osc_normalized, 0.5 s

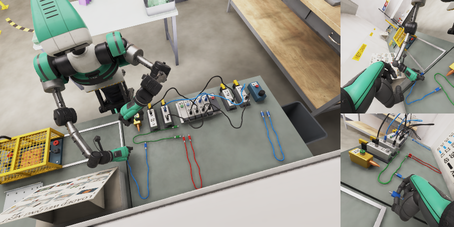R 567 48 40, -26 2 -97, 8 100 0, 2, tips 18 34 106, 18 58 108, 7 44 63, -10 43 56, -22 41 51. L 558 185 339, 27 -15 -95, 13 99 -12, 11, tips 17 -28 106, 17 -66 108, 6 -43 74, -10 -40 65, -21 -40 59. Base. Camera 911 311 992, -46 6 -89, 31 95 -9

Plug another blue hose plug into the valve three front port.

[-0.005, -0.062, 0.019, 0.000, 0.000, 0.000, 1.00, 0.000, 0.000, 0.000, 0.000, 0.000, 0.000, 0.000, 0.000, 0.000, 0.000, 0.000, 0.000, 0.000, 0.000, 0.000, 0.037, -0.048, -0.449, 0.095, 0.504, -0.051, 0.76, 0.000, 0.000, 0.000, 0.000, 0.000, 0.000, 0.000, 0.000, 0.000, 0.000, 0.000, 0.000, 0.000, 0.000, 0.000, 0.000, 0.000, 0.000]
